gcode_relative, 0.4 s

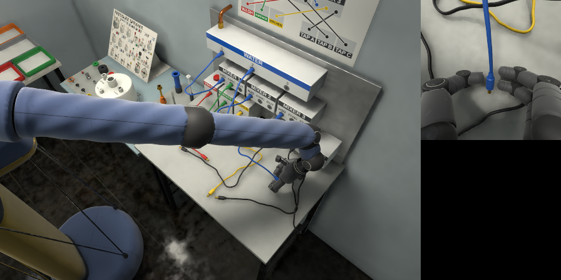R 825 -615 815, -12 42 -90, 96 28 0, 24, tips 0 -24 159, 15 23 160, -15 23 160. Base. Camera 254 -969 1961, 35 49 -80, 76 -64 -6

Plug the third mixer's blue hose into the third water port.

G91 G1 X-0.4 Y-0.1 Z-0.6 A0.0 B0.0 C0.0 S14.6
M100 (thumb) 0.0 4.5 0.0
M100 (index) 0.0 -4.6 0.1
M100 (middle) 0.0 -4.3 -0.4
